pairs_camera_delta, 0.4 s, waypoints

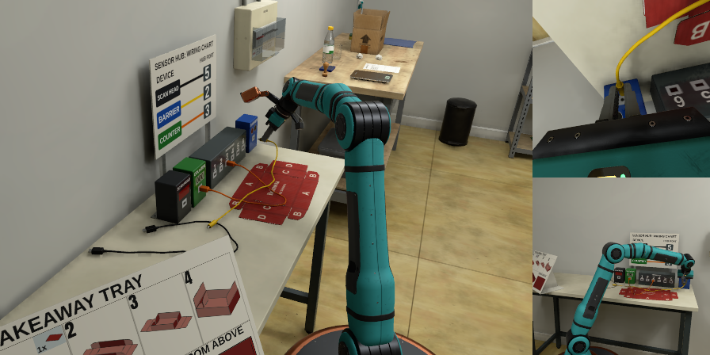R -3 -152 1849, -49 68 54, -34 41 -84, 11. Base. Camera 767, 5 -89 -45

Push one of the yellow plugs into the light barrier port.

position x=-7 y=-2 z=+6 grip=-11 | base forward=+0 left=+0 turn_left=+0.0
